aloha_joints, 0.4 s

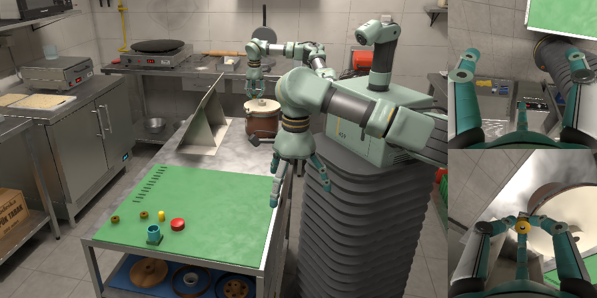R joints 70 122 -72 82 -116 112 36, 85 -739 162, 0 0 -100, 37 93 0, 25, tips 0 -20 148, 18 11 148, -18 10 148. L joints 120 40 -96 90 -113 129 -85, 490 235 303, 0 0 -100, 0 -100 0, 142, tips 0 82 147, 71 -41 147, -71 -41 147. Torso joints 374. Base. Camera 905 842 779, -33 -82 -46, -92 39 -3
[2.099, 0.704, -1.681, 1.579, -1.975, 2.255, -1.483, 1.00, 0.000, 0.082, 0.147, 0.071, -0.041, 0.147, -0.071, -0.041, 0.147, 1.215, 2.131, -1.265, 1.424, -2.021, 1.950, 0.633, 0.18, 0.000, -0.020, 0.148, 0.018, 0.011, 0.148, -0.018, 0.010, 0.148, 0.374, 0.000, 0.000, 0.000]

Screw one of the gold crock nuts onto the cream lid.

[2.099, 0.705, -1.681, 1.579, -1.975, 2.255, -1.483, 1.00, 0.000, 0.082, 0.147, 0.071, -0.041, 0.147, -0.071, -0.041, 0.147, 1.217, 2.132, -1.266, 1.427, -2.021, 1.949, 0.634, 0.06, 0.000, -0.009, 0.142, 0.006, 0.002, 0.140, -0.006, 0.004, 0.141, 0.374, 0.000, 0.000, 0.000]
